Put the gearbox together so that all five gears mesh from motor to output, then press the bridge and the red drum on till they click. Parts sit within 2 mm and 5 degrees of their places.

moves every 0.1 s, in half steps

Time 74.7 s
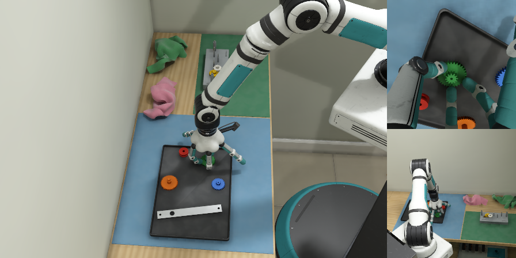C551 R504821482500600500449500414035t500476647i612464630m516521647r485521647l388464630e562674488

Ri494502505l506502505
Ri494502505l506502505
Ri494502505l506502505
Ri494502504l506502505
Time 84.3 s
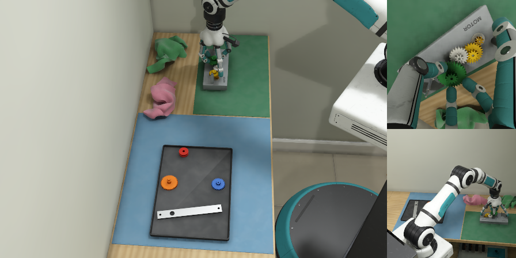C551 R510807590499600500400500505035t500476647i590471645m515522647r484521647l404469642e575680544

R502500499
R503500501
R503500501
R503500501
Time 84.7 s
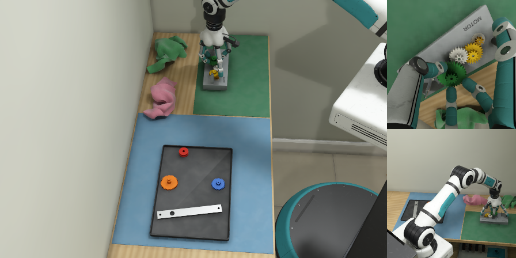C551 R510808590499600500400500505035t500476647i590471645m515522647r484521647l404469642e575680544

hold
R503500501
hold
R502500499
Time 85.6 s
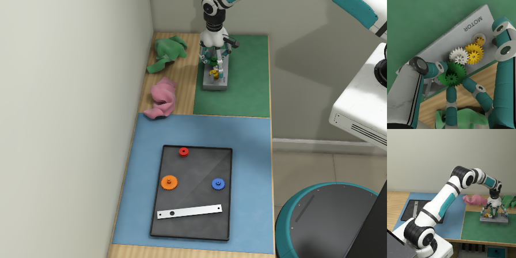C551 R510809590499600500400500505035t500476647i590471645m515522647r484521647l404469642e574681544

R503500501
R503500501
hold
R503500501
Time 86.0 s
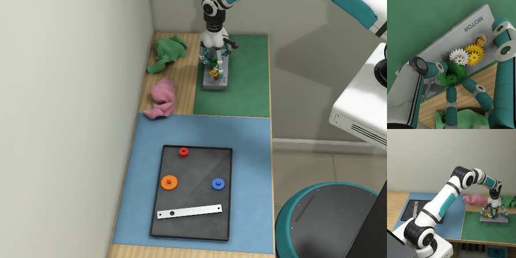C551 R510809590499600500400499505035t500476647i590471645m515522647r484521647l404469642e574681544

R503500501
R503502501
hold
R503498501
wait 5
Ri499500500
Rt500509495i502499499m495493496l498499498
Rt500503498i512496493m498497498r502497499l492498494
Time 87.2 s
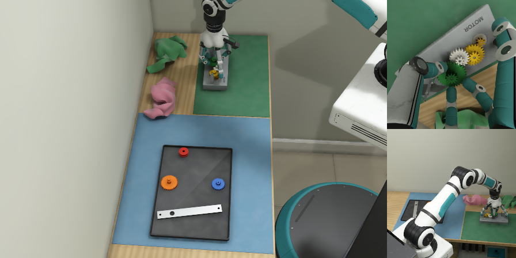C551 R510809590499600500400499505035t500476647i591470645m516522647r484521647l403469642e574681544

Rt500498499i519494488m500500499r500501500l490497493
Rt500496500i517495488m501501500r499501500l485495488
Rt500496500i512496491r499502500
Ri508498493r499501500
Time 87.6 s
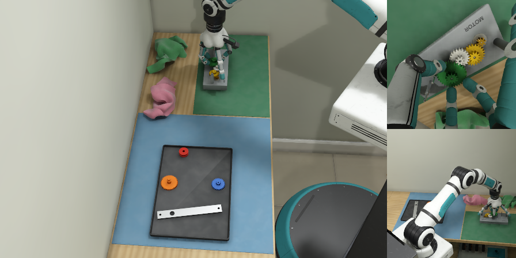C551 R510809590499600500400499505039t500472646i610464632m516522647r484522647l389464631e574681544

hold
hold
Ri503499497
hold
Ri504498496
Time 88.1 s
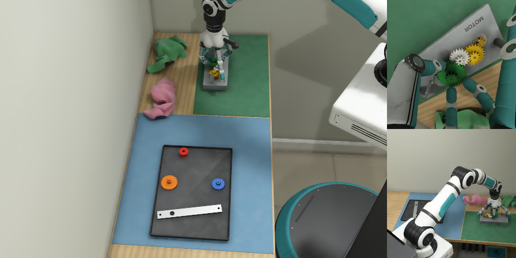C551 R510809590499600500400499505040t500472646i611464631m516522647r484523647l387463629e574681544

hold
hold
R502490499
R502482499i501500499
R503468501
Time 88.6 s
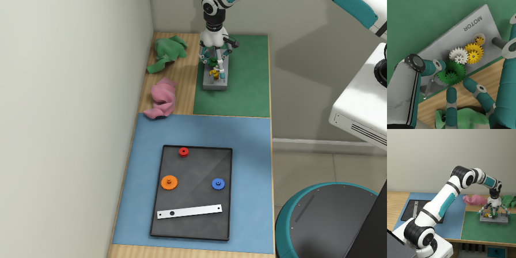C551 R510808590499600500400499505040t500472646i612463630m516522647r484523647l387463629e575680544

R504456499
R503444486
R503444465499498498500
R503460443499492498500
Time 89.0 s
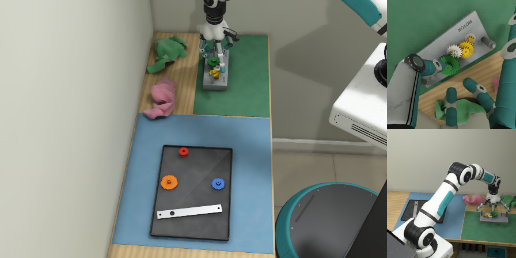C551 R510797586500600500400500504040t500472646i611464631m516522647r484522647l387463629e577672540

R504482430500484500500t500501500m499498500r501499500
R505498425500480500500
R505504425500480500500t500504498i500500499m497496498r502497498l502501502
R505504427500480500500t500502500i502499498m499499500r501498500l499500500
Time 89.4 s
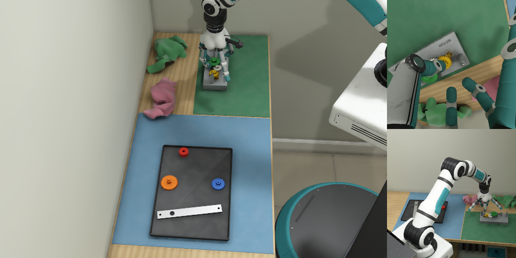C551 R510796573500600500400500493038t500473646i611464631m516521647r484522647l387463629e577665533

R505502427500480500500t500502499i502499498m498498499r501498499l500500501
R505498425498478501500t500504499i501500499m497496499r503497499l504501503
R507498423497478499500t500500501i502499498m500501501r500500501l501500500
R506498422499480498500t500501500i501500499m499499500r501499500l500500499
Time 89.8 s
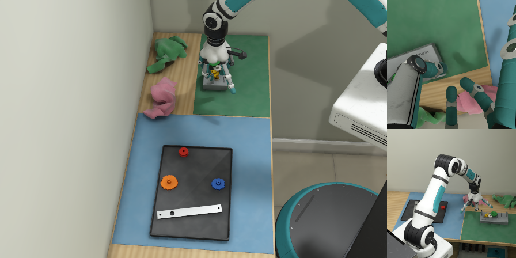C551 R511796554500600500403500475030t500477645i610464632m513518646r486519645l390464632e576661525

R503500421500480500500t500498501i503499497m502503501r499501501l497499497
R502500422500480500500l498500499
R504502423498480501500t500499501l498500499
R506502422498480501500
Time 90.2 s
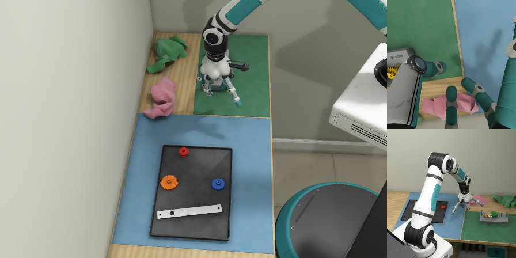C551 R511797539500600500407500463033t500475646i613463629m514520647r486520646l387463629e576658517

R506500422500478500500
R505500425500478500500
R505500425498480501500
R505500425497480499500
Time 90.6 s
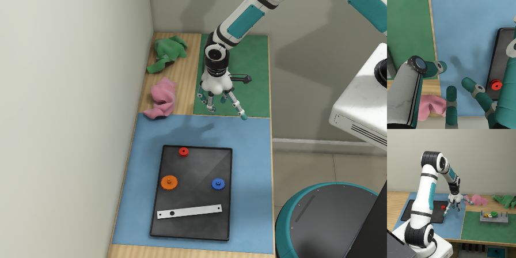C551 R511797520500600500415500447034t500475647i613463629m515521647r486520646l387464629e575656508

R506500422499480498500
R506500422500480500500
R506500422498480501500
R504502423498480501500
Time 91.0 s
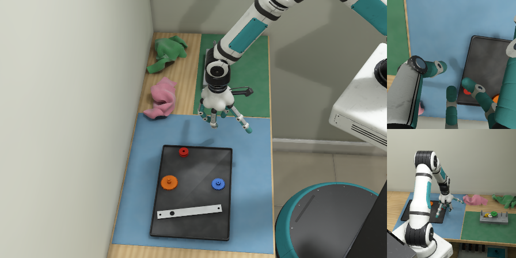C551 R512798503500600500424500435034t500475647i613463629m515521647r486520646l387464629e575655500

R501502425500478500500
R503500424500478500500
R504500423500480500500
R504500423498480501500
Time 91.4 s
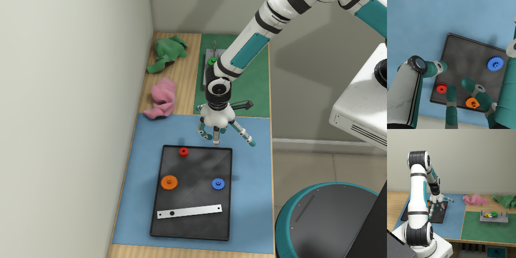C551 R512799486500600501436501423034t500475647i613463629m515521647r486520646l387464629e575655491

R504500423498480501500
R507500423500480500500
R507502423499480498500
R505508425497480499500
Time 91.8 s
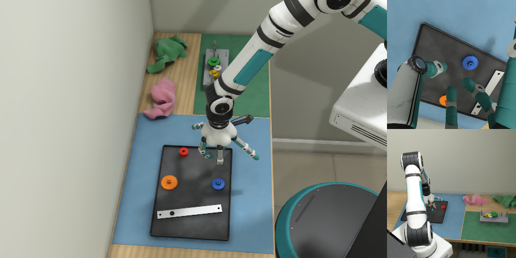C551 R512799469501600500448501414034t500475647i613463629m515521647r486520646l387464629e575657482

R504518430498482501500
R505540449500488500500
R503556472
R503558491
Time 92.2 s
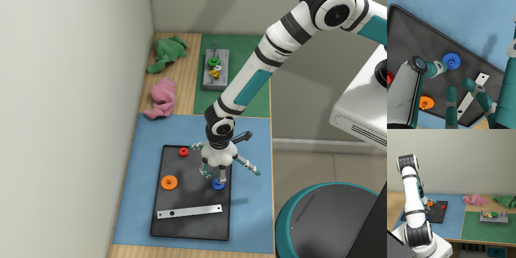C551 R513806459501600500456501410034t500475647i613463629m515521647r486520646l387464629e571663475

R502546499
R503530501
R504518502
hold
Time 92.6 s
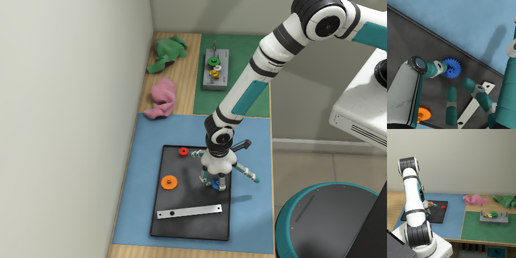C551 R513815458501600500456501410034t500475647i613463629m515521647r486520646l387464629e568669474

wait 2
R503498501
hold
R500502500499500503500
R500504500
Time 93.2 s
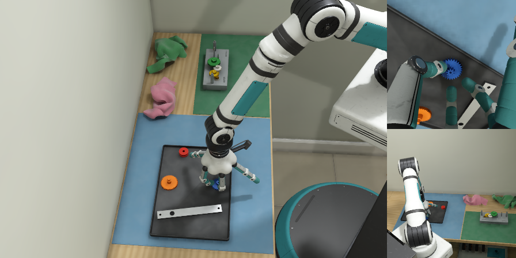C551 R512816458500600500456500410034t500475647i613463629m515521647r486520646l387464629e568669474

R501508502
R498508501
R498508501
R500508500
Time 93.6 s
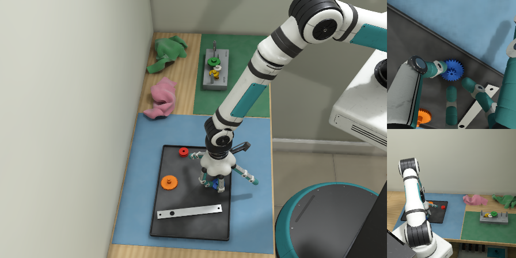C551 R512818458500600500456500410034t500475647i613463629m515521647r486520646l387464629e567671474

R503508501
R503504501
R503502501
hold
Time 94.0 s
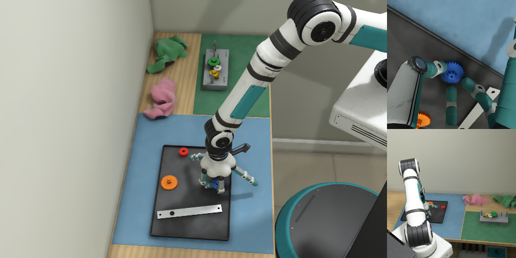C551 R512820458500600500456500410034t500475647i613463629m515521647r486520646l387464629e566672474

R503500501
hold
R501500502
hold
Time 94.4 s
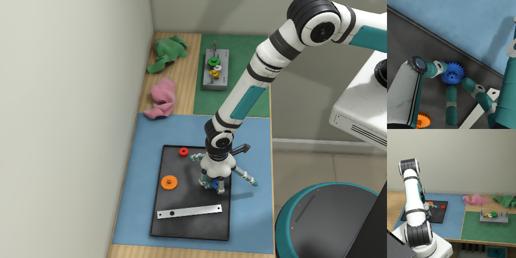C551 R512820458500600500456500410034t500475647i613463629m515521647r486520646l387464629e566672474

R503500501
R503500501
R503500501
R503500501
hold
R503500501
hold
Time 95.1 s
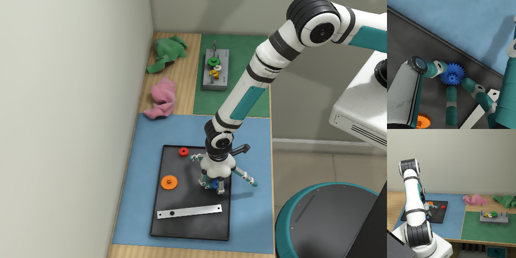C551 R512821458500600500456500410034t500475647i613463629m515520647r486520646l387464629e566673474

hold
R503498501m500499500
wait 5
Rt500503500m498497500r501498500
R502498499t500505500m497496500r502497500
Rt500505500r503496500
Rt500505500m496495499r503496500
Rt500500499m499499499r503496500
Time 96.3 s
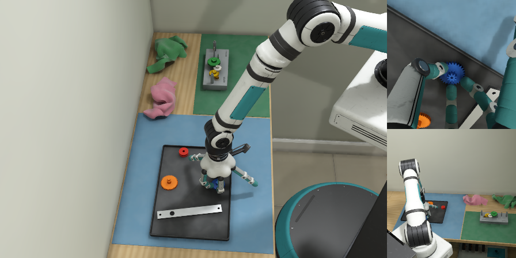C551 R512821458500600500456500410029t500478648i613463629m514519648r487517647l387464629e566672474

Rt500505498i499500501m497496498r502498499l501500501
Rt500508495i495502504m495493496r503495496l505501505
Rt500512494i494502505m493491495r505493495l506501505
Ri494502505l506502505
Ri494502505l506502505
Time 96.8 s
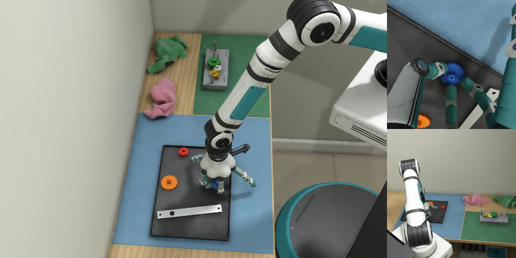C551 R512821458500600500456500410029t500477647i608465633m513519647r487517647l391465633e566672474

Ri494502505l506502505
Ri494502505l506502505
Ri494502504l506502504
Ri494502504l505502504
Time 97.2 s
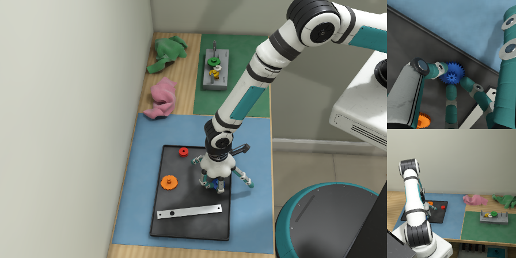C551 R512821458500600500456500410029t500477647i602467638m513519647r487517647l398467638e566672474

Ri494502504
Ri494502504l504501502
Rl500499500
hold
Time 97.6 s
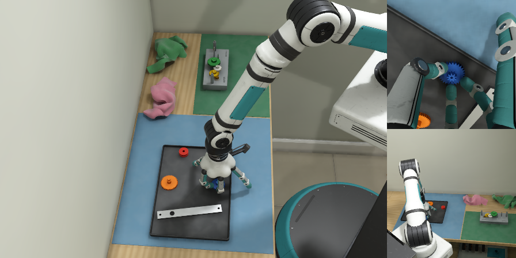C551 R512821458500600500456500410029t500477647i594469643m513519647r487517647l404469643e566672474

hold
R503498501
hold
R503496501
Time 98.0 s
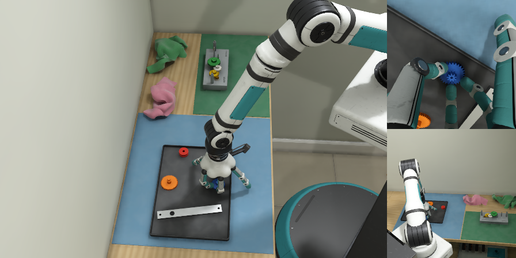C551 R512821458500600500456500410029t500477647i593470644m513519647r487517647l401467640e566672474

R503494501
R502492499
R502490499
R503488501
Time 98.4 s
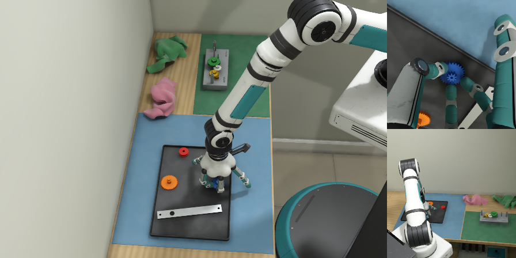C551 R512819458500600500456500410029t500477647i593470644m513519647r487517647l401467640e566672474

R503488501
hold
hold
hold
R503492501
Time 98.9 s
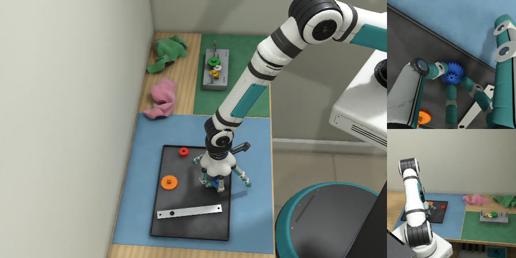C551 R512818458500600500456500410029t500477647i593470644m513519647r487517647l401467640e567671474

R503482501
R503468501
R504454502
R503440501
